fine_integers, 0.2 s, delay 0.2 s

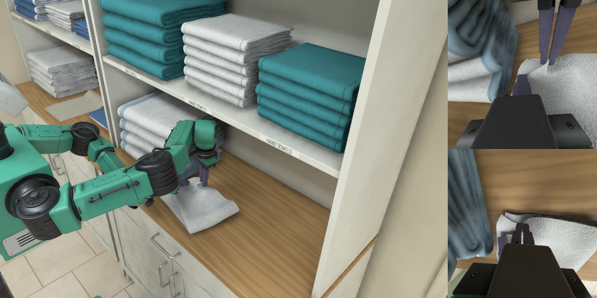R 582 -122 40, 5 14 -99, -16 -98 -14, 4. L 543 -68 28, 78 26 -57, 14 -96 -25, 0. Camera -37 -865 810, 58 60 -55, 72 -69 0
58197,-12242,3967,-29920,2392,-517,383,54259,-6833,2849,-25584,-243,-12651,0

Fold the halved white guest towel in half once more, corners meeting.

58507,-11454,3907,-29939,2388,-491,0,54288,-6574,2480,-25559,-240,-12513,353
